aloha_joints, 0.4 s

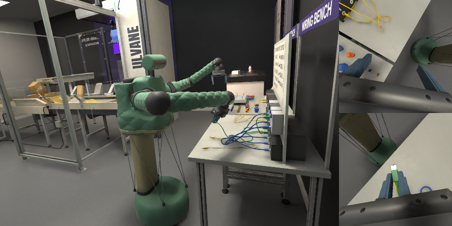R joints 102 51 -104 117 129 -77 -84, 586 -137 974, -46 35 -82, 61 79 -1, 14. L joints 127 91 -100 125 120 -92 -32, 517 460 1164, 13 -40 -91, -95 -32 0, 110. Torso joints 596. Base. Camera 859 -1398 1374, -42 87 -24, 91 41 -10
[2.221, 1.595, -1.742, 2.176, 2.086, -1.599, -0.559, 1.00, 1.778, 0.898, -1.816, 2.048, 2.259, -1.342, -1.473, 0.13, 0.596, 0.000, 0.000, 0.000]

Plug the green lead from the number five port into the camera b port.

[2.220, 1.596, -1.743, 2.176, 2.086, -1.599, -0.561, 1.00, 1.865, 0.900, -1.808, 2.016, 2.270, -1.156, -1.086, 0.00, 0.597, 0.000, 0.000, 0.000]
